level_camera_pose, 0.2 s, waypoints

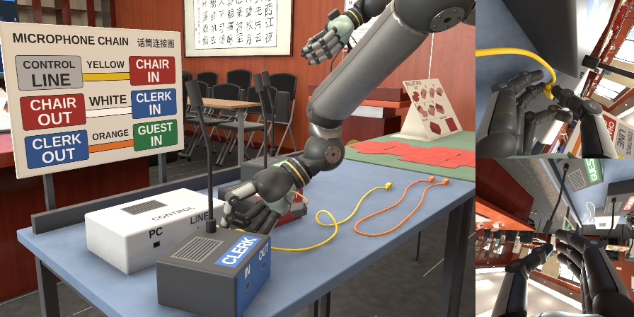R 205 -22 1265, -79 60 -10, 31 25 -92, 4, tips 0 -12 145, 23 10 147, 0 10 147, -23 10 147. L -21 297 735, -80 55 -25, -48 -82 -29, 7, tips 0 4 140, 23 -26 146, 0 -21 150, -23 20 112. Base. Camera 1135, 0 22 97, 100 0 0
R551494566421560490531525408004t500500500i500500500m500500500r500500500 L495574434420555475452418471007t500500500i500500500m500500500r500500500 B500500500

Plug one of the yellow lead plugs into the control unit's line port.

R551494566421560490531526409004 L493576432420555476452417471000t500495497m500511496r500500501 B500500501
